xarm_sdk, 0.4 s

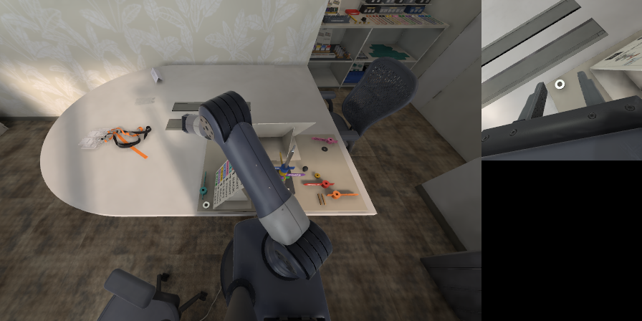R 657 312 209, 71 -20 -67, -27 -96 0, 51. Base. Head 0 56. Camera 12 155 818, 56 0 -83, 0 -100 0
arm.set_servo_cartesian([657.4, 311.6, 209.4, -179.7, -47.6, -15.9])
arm.set_gripper_position(392)
base.move(0.0, 0.0, 0.0)
head.move(-0.1, 56.1)

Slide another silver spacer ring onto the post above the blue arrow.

arm.set_servo_cartesian([700.0, 328.9, 131.6, -180.1, -47.7, -5.8])
